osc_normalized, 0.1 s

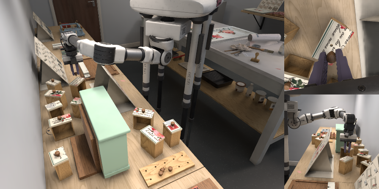R 447 -480 162, 1 0 -100, -82 58 -1, 16. Base. Camera 1205 406 718, -73 -40 -55, -48 88 0

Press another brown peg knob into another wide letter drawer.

[0.000, 0.001, -0.029, 0.000, 0.000, 0.000, 0.99, 0.000, 0.000, 0.000]
